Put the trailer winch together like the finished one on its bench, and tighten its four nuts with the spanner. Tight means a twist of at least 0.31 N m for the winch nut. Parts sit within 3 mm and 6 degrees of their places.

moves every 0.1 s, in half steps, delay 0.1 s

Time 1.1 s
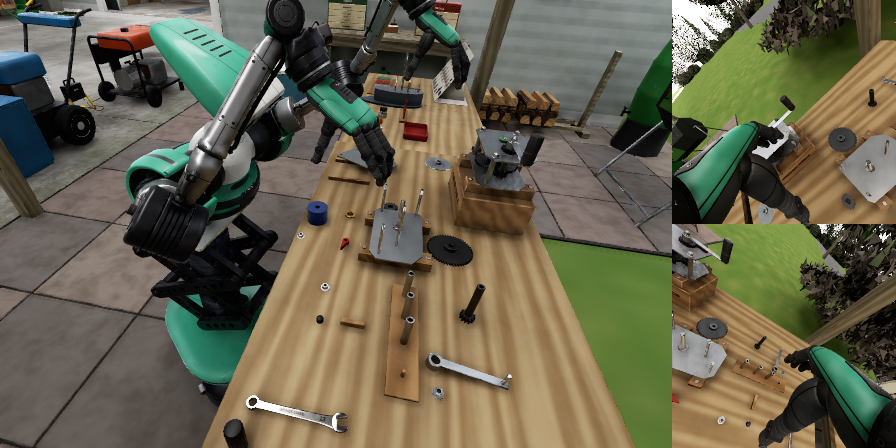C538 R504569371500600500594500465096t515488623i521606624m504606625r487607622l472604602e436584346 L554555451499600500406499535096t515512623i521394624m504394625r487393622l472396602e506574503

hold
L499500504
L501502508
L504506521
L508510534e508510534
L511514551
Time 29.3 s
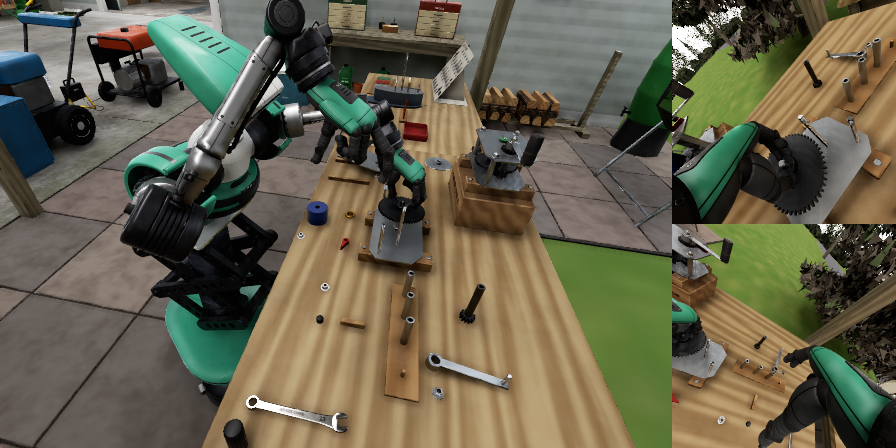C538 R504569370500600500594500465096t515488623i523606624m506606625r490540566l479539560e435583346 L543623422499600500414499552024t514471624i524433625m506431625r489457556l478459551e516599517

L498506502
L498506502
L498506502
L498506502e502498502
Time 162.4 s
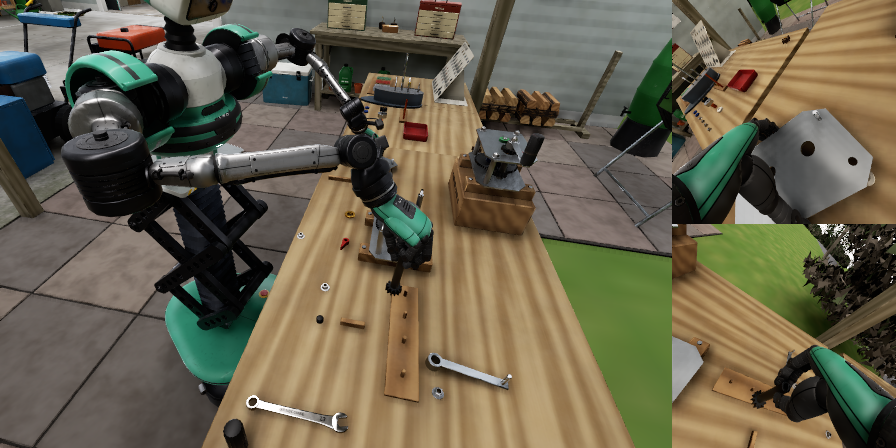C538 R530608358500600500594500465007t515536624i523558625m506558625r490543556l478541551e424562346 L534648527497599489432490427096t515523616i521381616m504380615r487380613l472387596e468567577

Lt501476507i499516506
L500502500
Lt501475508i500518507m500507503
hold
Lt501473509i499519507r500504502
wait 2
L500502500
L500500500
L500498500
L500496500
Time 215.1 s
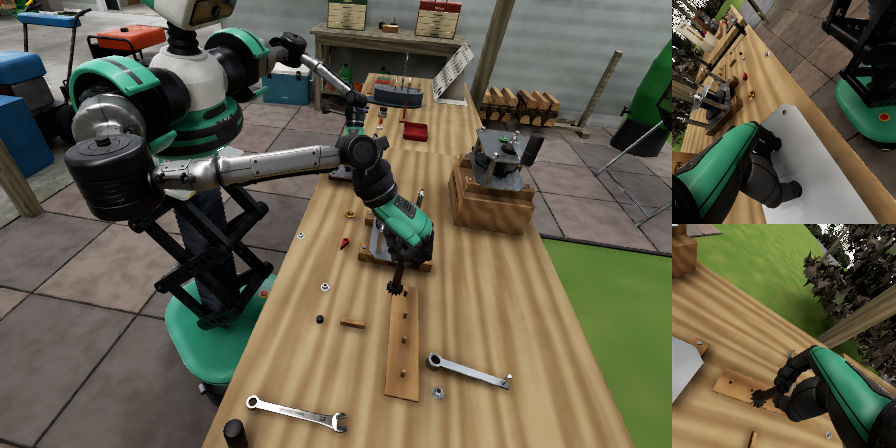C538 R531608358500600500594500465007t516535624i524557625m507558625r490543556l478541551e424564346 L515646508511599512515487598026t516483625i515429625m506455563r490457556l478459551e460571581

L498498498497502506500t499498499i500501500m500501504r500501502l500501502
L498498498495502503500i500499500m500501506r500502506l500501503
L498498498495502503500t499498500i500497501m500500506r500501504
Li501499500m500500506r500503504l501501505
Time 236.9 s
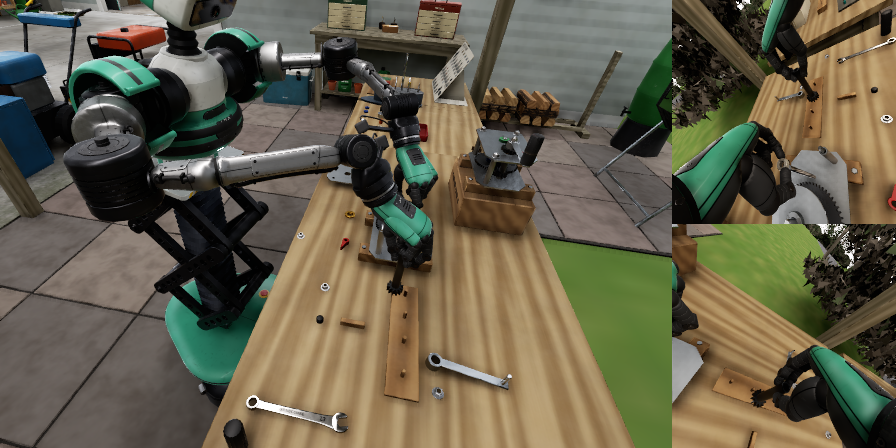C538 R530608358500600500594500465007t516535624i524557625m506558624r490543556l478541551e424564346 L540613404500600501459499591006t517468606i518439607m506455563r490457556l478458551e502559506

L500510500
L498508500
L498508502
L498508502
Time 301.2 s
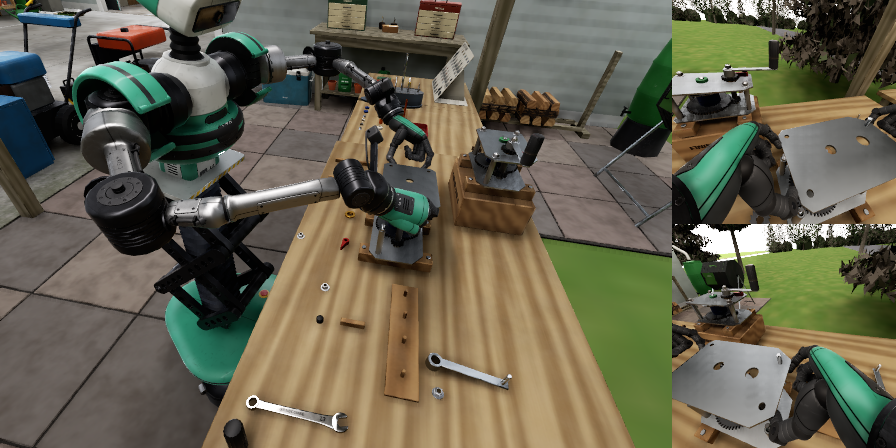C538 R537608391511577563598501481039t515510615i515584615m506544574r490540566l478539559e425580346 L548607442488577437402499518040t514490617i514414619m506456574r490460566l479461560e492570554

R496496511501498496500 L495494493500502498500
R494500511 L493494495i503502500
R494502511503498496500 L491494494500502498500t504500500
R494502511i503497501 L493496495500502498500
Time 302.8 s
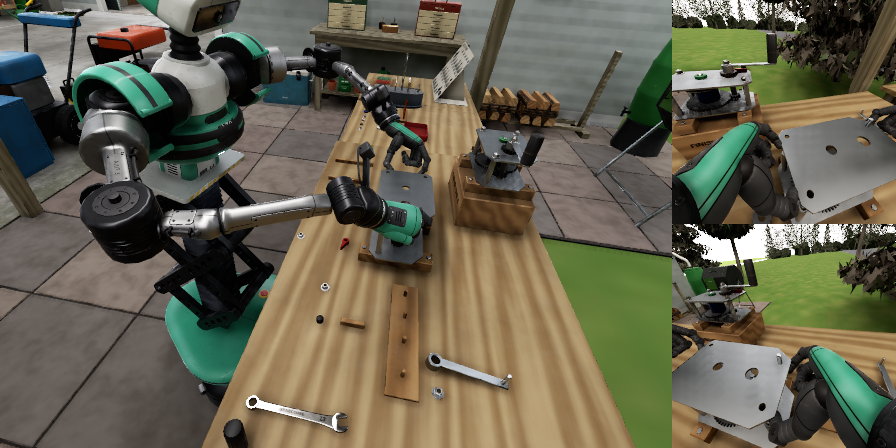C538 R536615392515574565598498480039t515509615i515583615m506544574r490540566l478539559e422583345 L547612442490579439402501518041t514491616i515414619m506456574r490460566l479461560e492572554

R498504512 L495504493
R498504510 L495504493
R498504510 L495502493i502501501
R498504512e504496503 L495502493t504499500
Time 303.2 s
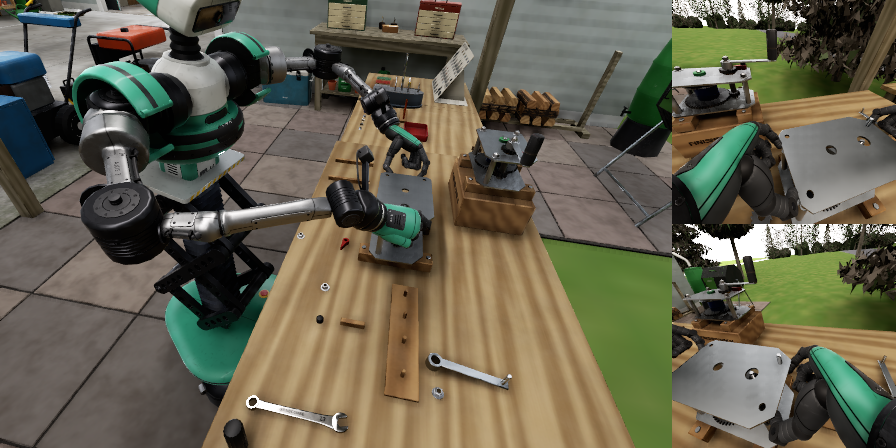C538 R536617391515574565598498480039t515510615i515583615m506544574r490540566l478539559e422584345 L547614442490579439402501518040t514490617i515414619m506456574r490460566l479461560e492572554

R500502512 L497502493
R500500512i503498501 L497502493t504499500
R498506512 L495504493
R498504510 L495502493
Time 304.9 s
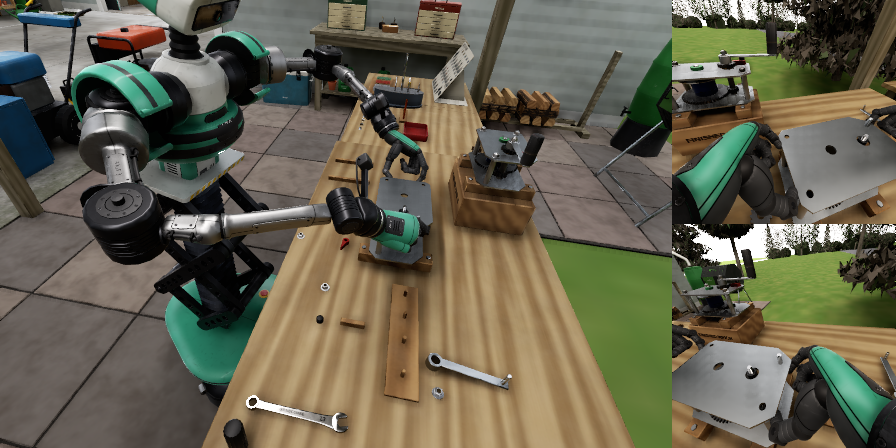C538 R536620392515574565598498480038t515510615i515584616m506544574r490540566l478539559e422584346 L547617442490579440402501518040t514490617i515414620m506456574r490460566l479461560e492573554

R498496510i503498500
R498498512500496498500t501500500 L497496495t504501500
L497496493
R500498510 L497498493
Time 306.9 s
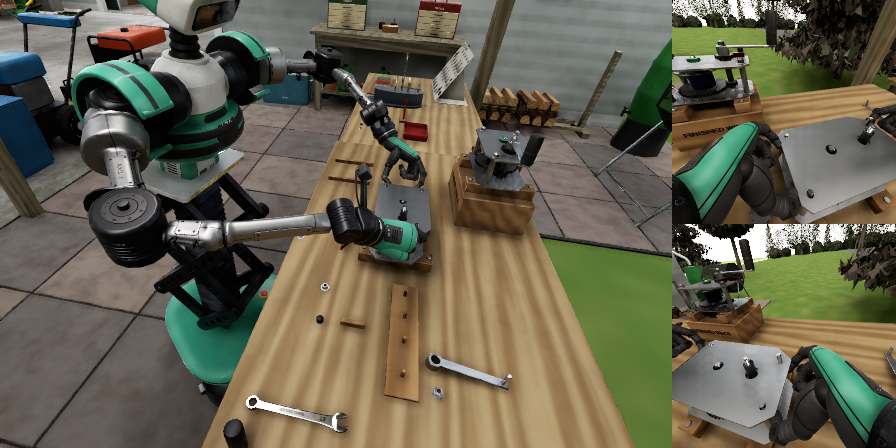C538 R536626392514574566598498480039t515510615i516584616m506544574r490540566l478539559e422587346 L547623442490580440402501518041t514491617i515414619m506456574r490460566l479461560e492575553

R498502510 L497500493i502499501
R498502510 L497500493
L495498493
R500498510i502497500 L495498493
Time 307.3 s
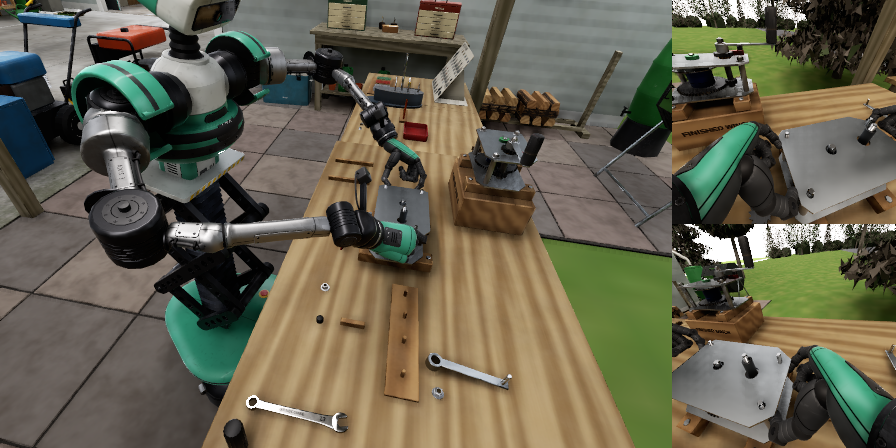C538 R536627392514574566598499480039t515510615i516584616m506544574r490540566l478539559e422587346 L547624442490580440402501518040t514490617i515414620m506456574r490460566l479461560e492576553

Li503499500
R498496512 L497496493
hold
hold
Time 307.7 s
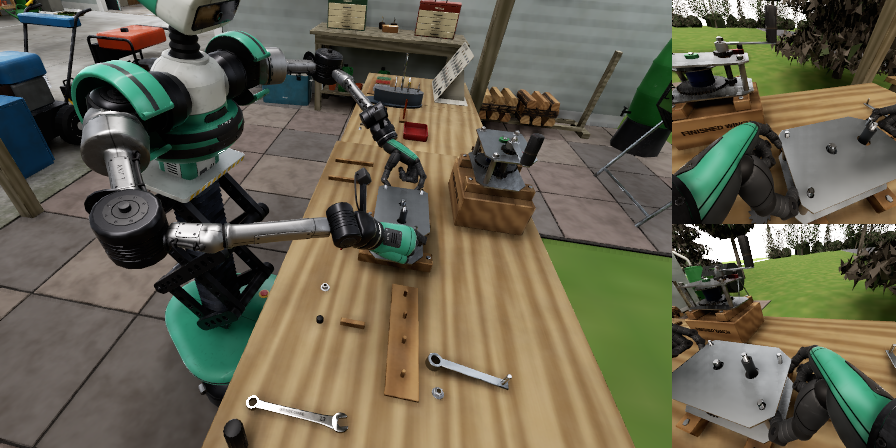C538 R536628392515574566598498480039t515510615i515584615m506544574r490540566l478539559e422588347 L547624442489580440402501518041t514490617i515414619m506456574r490460566l479461560e492576553

hold
R498496510 L495496495
R499498508 L497498495i502499500
R499500506 L496500497
R499500506 L498500500
R497500504500498500500i502498501 L498500502i501499501
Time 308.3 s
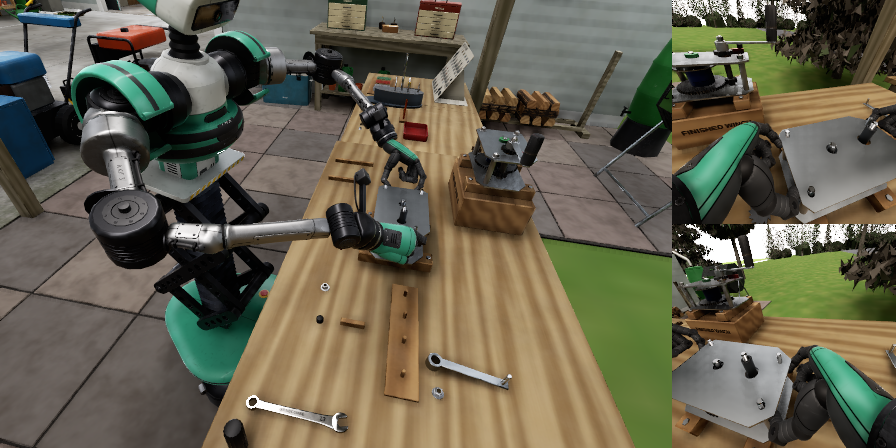C538 R536628392515574566598498481039t515510615i516584615m506544574r490540566l478539559e422588347 L547625443489579440402501518041t516490617i516413619m506456574r490460566l479461560e492576554

R496500501 L500500502
R496500497 L499500506i500500501
R497498493 L501498508t500501500i499501500
R498496489 L502496513t499502501
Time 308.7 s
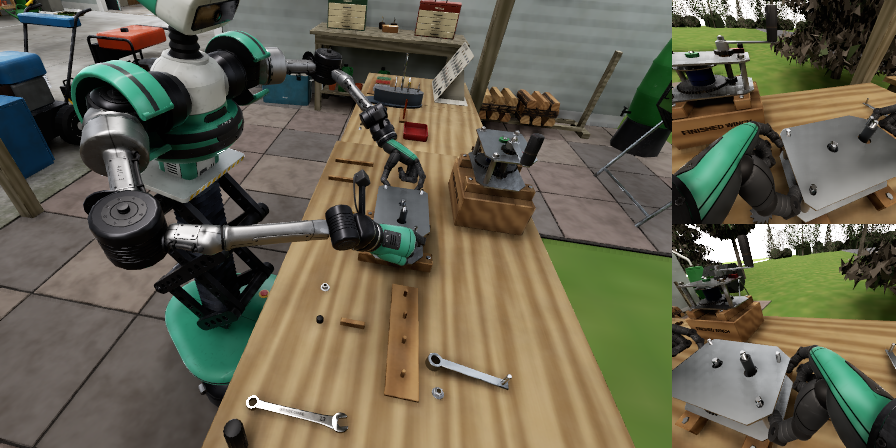C538 R535628391514574566598498481038t515510615i517582616m506544574r490540566l478539559e422588346 L547625444489579440402501519041t517491617i516413620m506456574r490460566l479461560e491576554

R497496485 L503494517t498502501
R495494481i498501500 L504492521
R494490479i498502499 L504490521
R496484479 L503486519
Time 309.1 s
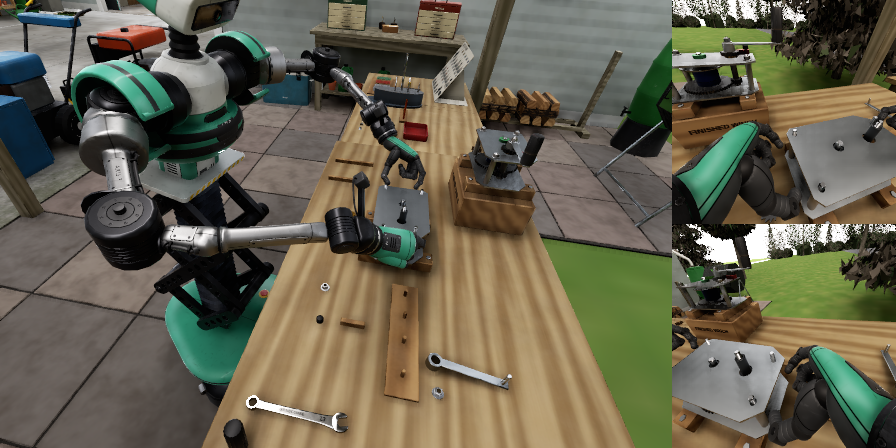C538 R535627387514574566598498481039t515510615i516583616m506544574r490540566l478539559e420588346 L548624447489579440402501519043t515492618i516413620m506456574r490460566l479461560e490575557

R497482481 L503482519
R497478485 L501478514
R496478487 L502478511
R497484493 L501484506
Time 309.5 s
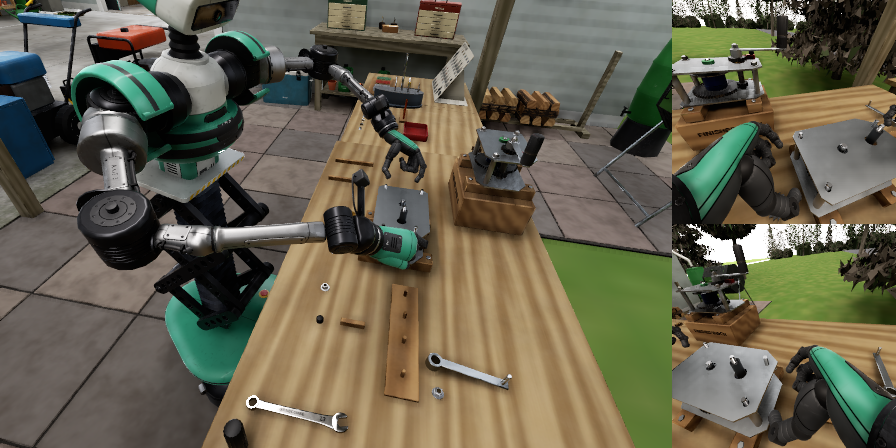C538 R534623384514574566598498481039t515510615i515584615m506544574r490540566l478539559e419587345 L548620450489579440402501519043t515492618i516413620m506456574r490460566l479461560e488574559

hold
hold
hold
R500498500498500500500 L498500500500502498500
R496498499498500502500t500501500i500499500 L494500501501502496500t500499500i500501500e499492504
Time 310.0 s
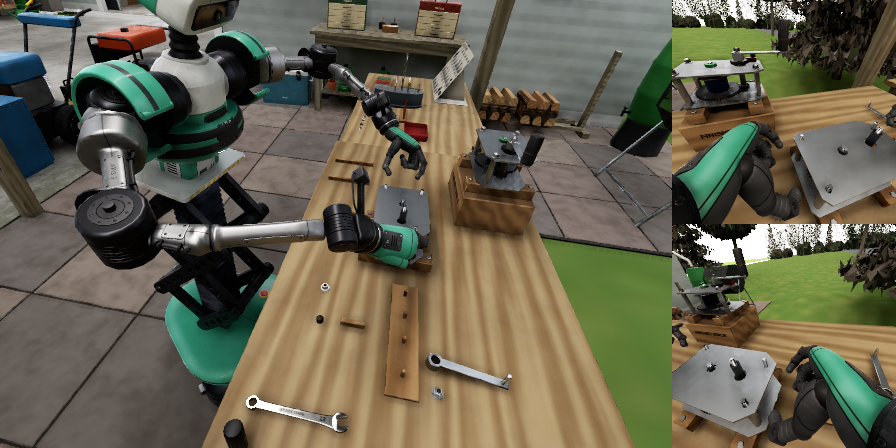C538 R534622384514574566598498481039t515510615i515584615m506544574r490540566l478539559e419586345 L548619451489579440402501519043t515492618i516413620m506456574r490460566l479461560e488574559

R492498499495502503500t500501499i500499499e495488495 L487498502501504494500t500499499i500501498
R488500498491504504500t500502497i500498497 L481498503501506492500t500499498i500502497
R484492499489504506500t500503500i500497500l501500500 L473494503502508488500t500497500i500503500m500500499r500500499l500500499
R476500498486504508500t500501497i500498497 L464502506503510484500t500499497i500502497m500501500l499500500
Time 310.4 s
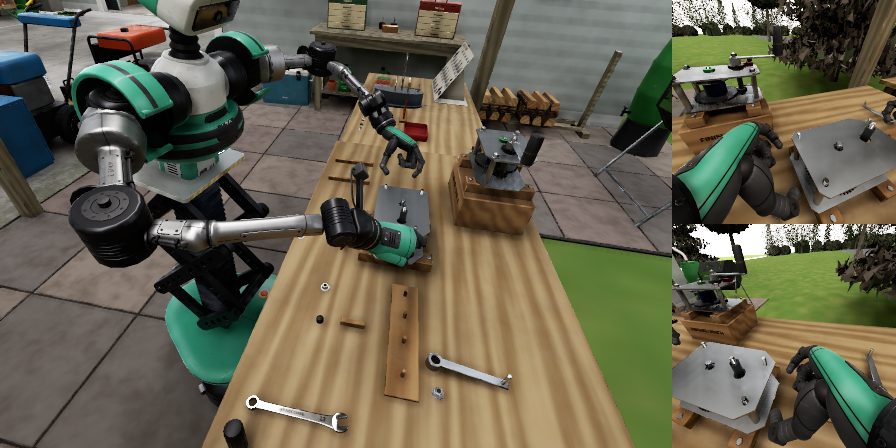C538 R532622383514577562598499480036t515511613i515582613m506544574r490540566l478539559e418584344 L546619451491580441403506522040t515491617i516415618m506456574r490460566l479461560e487572561

R474496497482506509500t500502500i500498500 L460498505504512480500t500498500i500502500m500501500l500500499
R472496495480508511500t500505499i500496499m500500498r500500498l500500498 L458498507504512480500t500496500i500504499m500500497r500499498l500500498
R470498495479508512500t500502497i500500498m500500501r500500501l500500501 L454498506504514480500t500499498i500499499m500499500r500500501l501500500
R469498494480508511500t500501499i500499499m500499500r500501500l501500500 L454498506502514478500t500498499i500502499m500499500r500499500
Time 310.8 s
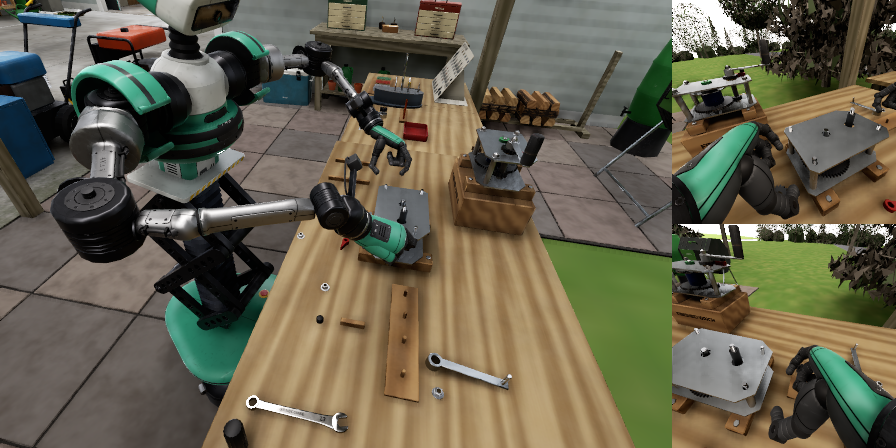C538 R527622382511585552597503475031t515515612i515578613m506544573r490540565l479539558e416580342 L538619452498583444406518530035t515488616i516419617m506457572r490460565l479461558e483573565

R468498496480508511500t500498497i500501497m500500501r500500501l500500501 L455498504504512478500t500502497i500499497m500500502r500500501
R468496496479506512500t500499501i500501500 L455502504504510478500t500500499i499500500l500500501
R468498496479506512500t500503500i500497499m500500499r500500499l500500499 L458510498506506479500t500497500i500502500m500500499r500500499l500500499
R470498495479508512500t501503496i501497497m500500501r500500501l501500500 L461518493508502479500t500497495i500502494m500500501r500500501l500500501
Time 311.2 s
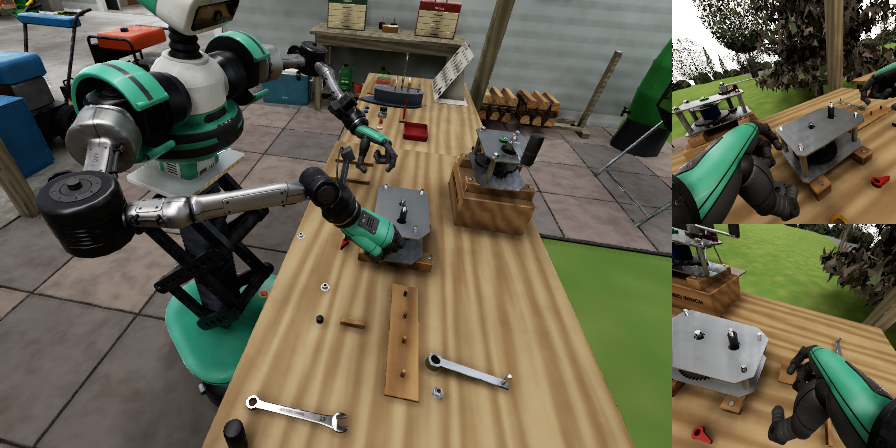C538 R520622380506592538595507469032t515514610i515579611m506544574r490540566l479539560e413577341 L529619453506584446413531538036t515488613i515418615m506456574r490460566l479461559e479574569

R470500495479508512500t501503496r500500501 L462524485508498479500t500499500i500501499m500500499r500501500l500500499
R470502495477506512500i500498498m500500501l500500501 L465528481508494479500t500502498i500498498m500500501r500500501l500500501
R470510497478506510500t500503500i500499500 L465530479508490479500t500501500i500499499
R470516497478504508500t500502499i500497499m500500499r500500499l500500499 L463530479508488477500t500497499i500504498m500500499r500500499l500500499
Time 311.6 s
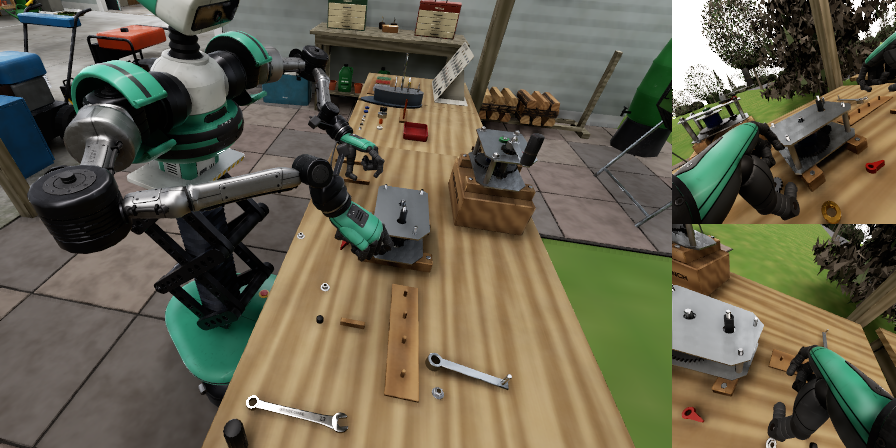C538 R513623379500597524592509463026t516518607i516575607m506544575r490540567l479539560e413574341 L522624451520585451418542539034t515486612i515420612m506456574r490460566l479461559e479578568

R470528497478502508500t500501500i500498500l500500499 L463532479510490477500t501497496i501503496m500500501r499500500l500500501
R468540496479500506500i500499500 L465532479510490477500t500499499i500501500m500500499r500500499l500500499
R468548498477500506500t500503499i500497499m500500499r500500499l500500499 L466532477508490477500t500501498i500499498m500500501r500500501l500500501
R466552496477498504500t501504500i501496501m500500501r500500501l500500501 L466534477508490477500t500501499i500499499e531546445
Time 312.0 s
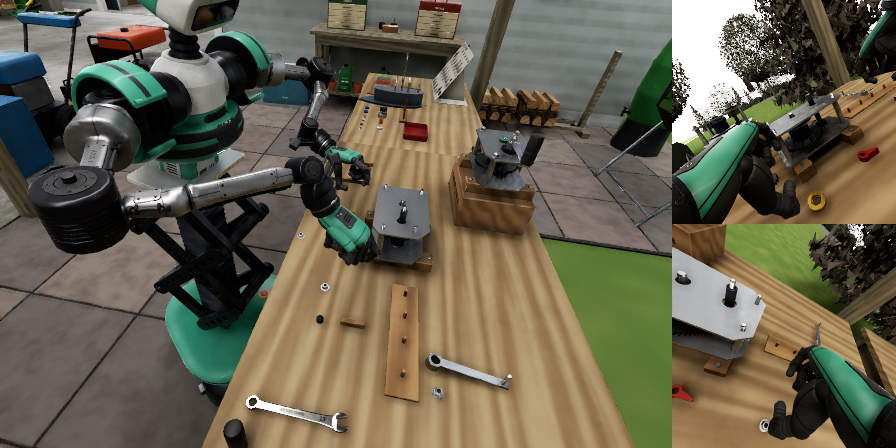C538 R506631377496600506591507460022t516520606i517573607m506544574r490540565l479539559e412575340 L514631446539583460423554535030t515484609i516422610m506456574r490460566l479461559e486588558

R468552496477498504500i501496501m500500501r500500501e500508500 L465534479508490479500t500497499i500503499m500500499r500500499l500500499
R466554496477498504500t500501500i500499500 L465534479510490479500t501497498i501503499m500501500r500500499l501500500
R470546497479498504500t500504499i500497498m500500498r500500498l501500499 L469530480510490479500t500499500i500501500m500500499
R474544499483500503500t500503500i500497500m500500499r500500499l501500500 L471526482508492481500t500501499i500501499m500500501r500500501l500500501
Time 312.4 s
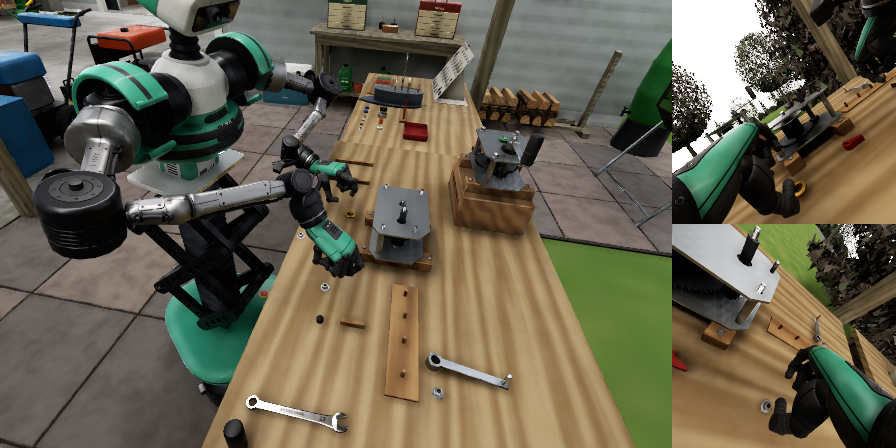C538 R500641376493599490592503460017t517524606i517569607m506544574r490540566l479539560e411577340 L508638442554578468429562533027t516482607i516424608m506457574r490460565l479461559e491598546

R480534500486500501500i500500501 L478520488505492485500t500499499
R484526499487500502500t500501500i500498500l500500499 L481516490504494489500
R490516500491498502500i500499500m500500501r500500501l499500500 L489512494503496492500
R494510501i500498500l500500501 L493508495503498496500
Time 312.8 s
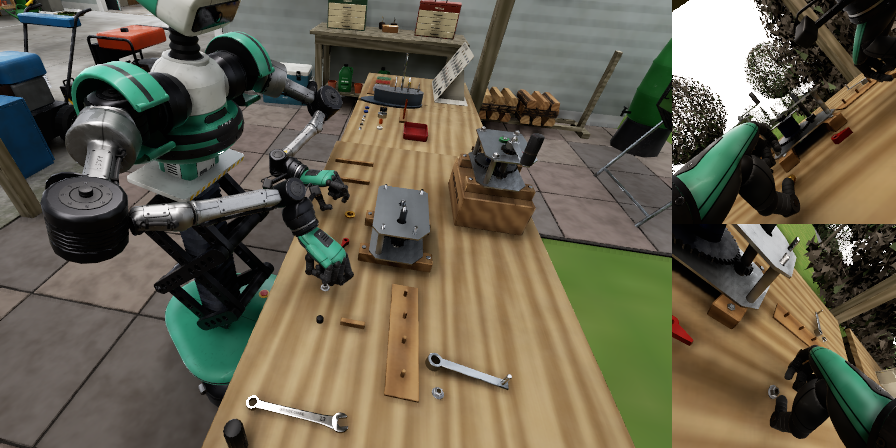C538 R496647375492598482592500460013t517527606i517567607m506543573r490540565l479539559e412579341 L504641440562574473434567533026t516481606i516425607m506457574r490460566l479461560e491603540

R496504499t501504499i501495499m500500498r500501498l500500499
Rt501501500i500499500m500501500r500501500l501500500
R500500500i500501501m500500501r500500501
Rl500500501
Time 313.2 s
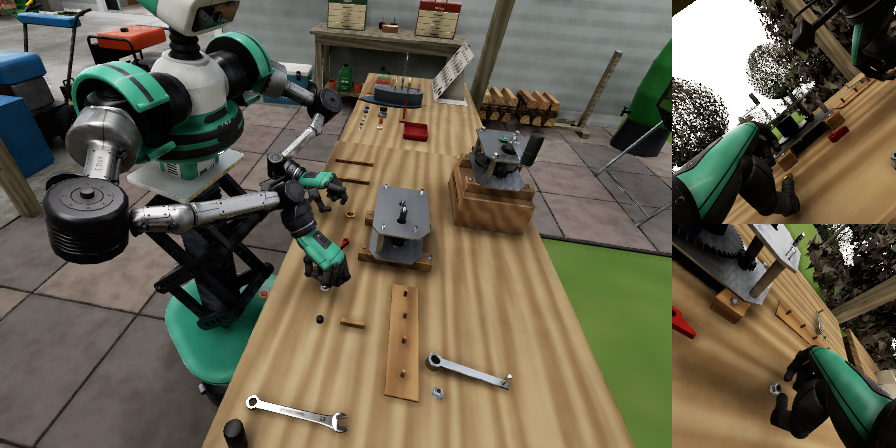C538 R496648375492598482592500461010t517529606i518564607m506544573r490541565l479539559e412579341 L504642440562574474434568533025t516481606i516425607m506457575r490460566l479461560e491605538

Ri500501500
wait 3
L502500500501502504500
R500500500500498500500 L504500503502504509500
R500500500502496498500 L508500503504504513500
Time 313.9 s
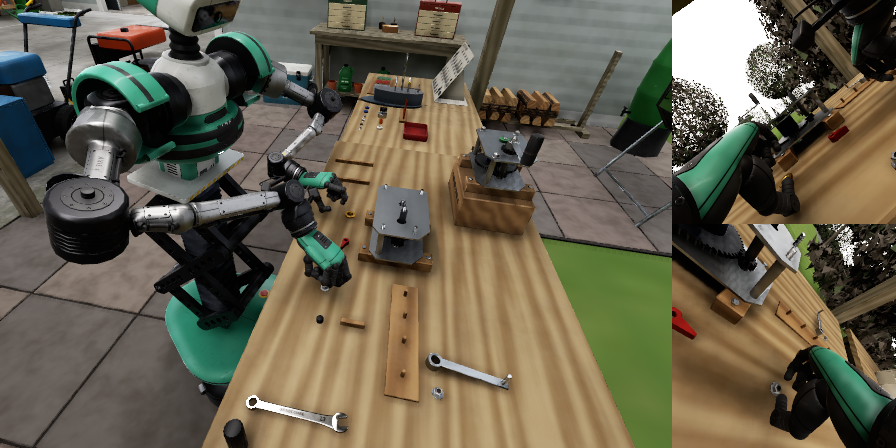C538 R496648375492598482592500461011t518528606i518566608m506543574r490540566l478539560e412580341 L504642440561575474433566534025t516481606i516425607m506457575r490460566l479461560e491604539

R498500500504494499500 L509500504503504517500
R498500500504494499500 L511500504504506521500e504470521
R498500498506494499500 L513500506506508523500
R500500498509492498500 L515498507507508526500
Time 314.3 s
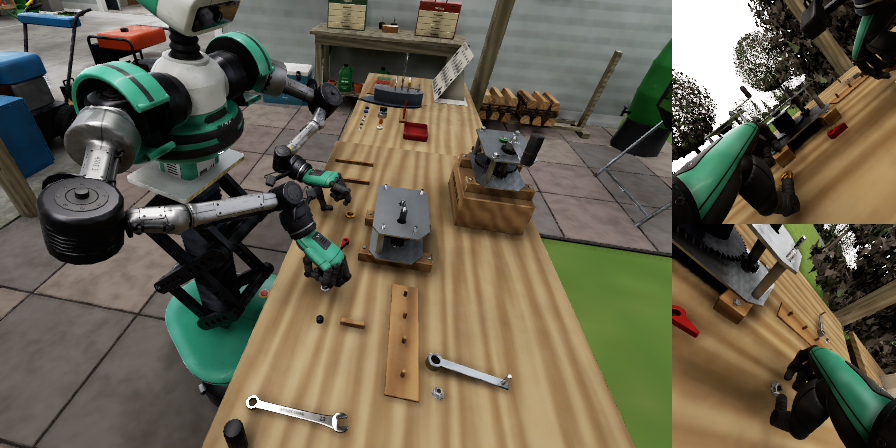C538 R496648375493598483593501464011t518528606i518566608m506543574r490540566l478539560e410579340 L506643441552582474427558537025t516481606i516425607m506457575r490460566l479461560e492600542

R500500498509490498500 L515500507507510526500
R498500498509488498500 L513500504505510527500
R498500500509486498500 L515498505505508527500
R498502498511486496500 L515498505505508527500
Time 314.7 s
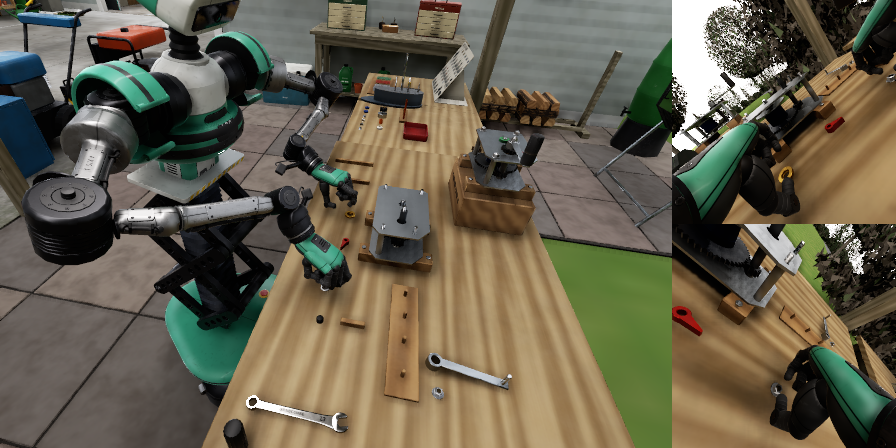C538 R496648375495599489596501471011t518528606i518566608m506543574r490540566l478539560e406579339 L508643442534591475421542545025t516481606i516425607m506457575r490460566l479461560e492594548

R498502498511488496500 L515500505507508526500
R499502496511488498500 L515500505507510526500
R500500498509490498500 L515502505507508526500
R500500498507492497500 L515506505505508527500e503472507
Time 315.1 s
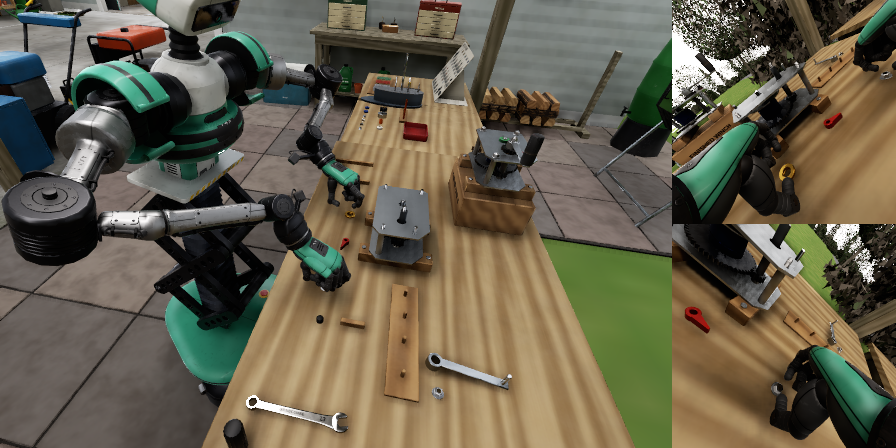C538 R496648375498600495598501480011t518528606i518566608m506543574r490540566l478539560e402578338 L510644443515596478417524551025t516481606i516425607m506457575r490460566l479461560e491588551

R500504500507492497500 L513516504505508525500
R498506500504494499500 L511522504506508523500
R498510500 L509524504505506519500
R500510500 L508520501503504515500
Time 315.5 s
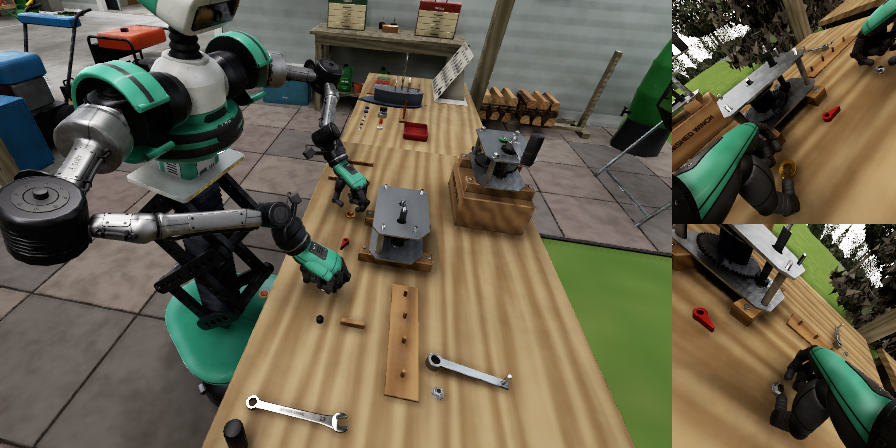C538 R496649375500600500599500485011t518528606i518566608m506543574r490540566l478539560e399578338 L512647444494598482418505557025t516481606i516425607m506457575r490460566l479461560e492584551

R500510500 L504514501502504511500
L504508501501502506500
R500502500 L504506503i500498501
hold
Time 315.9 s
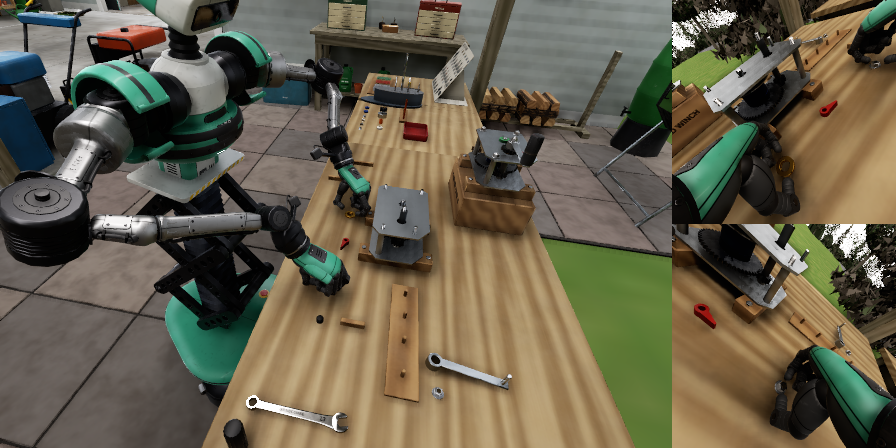C538 R495651375500600500599500485011t518528606i518566608m506543574r490540566l478539560e400579338 L513649444488598483419500559024t516481606i517427607m506457575r490460566l479461560e493584551

Li499497501
hold
Li499497501
Li499496501
L504506501
hold
R504502499
hold
